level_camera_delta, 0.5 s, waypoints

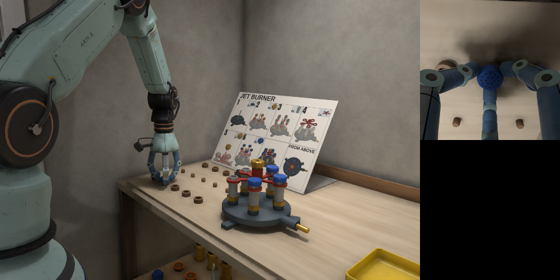R -141 347 957, 0 100 -1, -20 1 98, 27, tips 0 -22 147, 19 11 146, -19 11 147. Camera 379, 0 23 97, 100 0 0

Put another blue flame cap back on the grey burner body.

R501482499500500500484t500511495i486492494m515492492
